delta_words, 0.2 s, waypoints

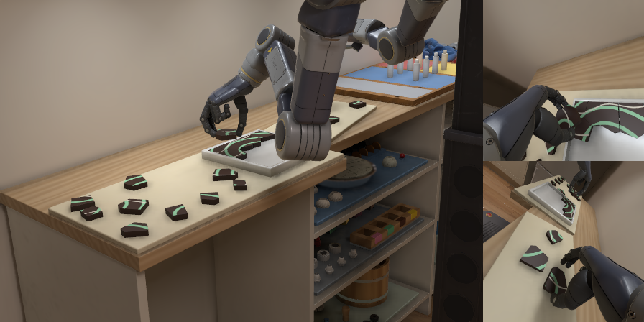R 191 485 1821, -1 100 -1, -74 -1 -68, 64, tips 15 8 124, 23 86 126, 6 87 126, -10 40 66, -22 39 59. L -52 442 1451, -3 100 0, 100 3 -8, 43, tips 15 -17 125, 24 -75 126, 7 -76 125, -10 -43 56, -22 -42 51. Base. Camera 532, -1 34 94, 100 4 0

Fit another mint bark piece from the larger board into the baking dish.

R right 0 open 1t500500500i500500500m500500500r500500500l500500500 L right 12 away 6 ccw 8 close 15t501492499i499504499m500505499r500500500l500500500 B500500500
